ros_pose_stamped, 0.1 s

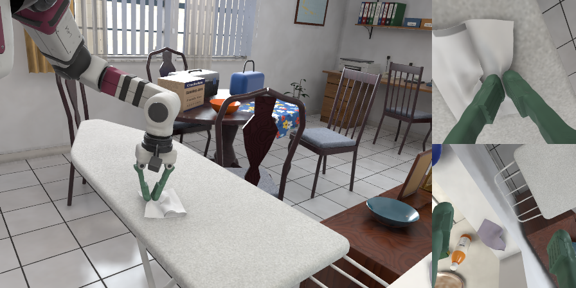R 477 91 1372, 0 0 -100, 0 100 0, 100. L 202 407 909, -9 -2 -100, -87 -48 9, 2. Camera 417 -315 1310, -9 94 -33, 99 12 8
right_pose: {position: {x: 0.4766, y: 0.0905, z: 1.3722}, orientation: {x: 0.000, y: 1.000, z: 0.000, w: 0.000}}
right_gripper: {position: 0.1000}
left_pose: {position: {x: 0.2021, y: 0.4067, z: 0.9091}, orientation: {x: 0.861, y: -0.507, z: -0.035, w: 0.032}}
left_gripper: {position: 0.0017}

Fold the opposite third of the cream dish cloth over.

left_pose: {position: {x: 0.2105, y: 0.4119, z: 0.9172}, orientation: {x: 0.859, y: -0.504, z: -0.059, w: 0.069}}
left_gripper: {position: 0.0000}
